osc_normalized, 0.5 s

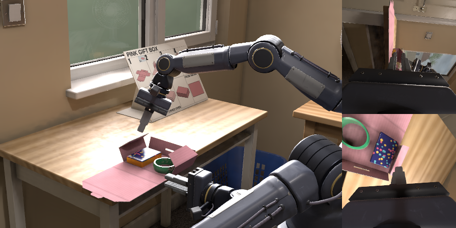R 705 15 92, 24 33 -91, 80 47 38, 0. L 474 166 37, 100 0 0, 0 0 100, 12. Base. Camera -176 1061 609, 56 -76 -32, -80 -60 3

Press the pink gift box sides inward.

[0.178, 0.108, -0.053, 0.166, -0.006, -0.463, 0.94, 0.011, -0.369, 0.017, 0.000, 0.000, 0.000, 0.83, 0.000, 0.000, 0.000]
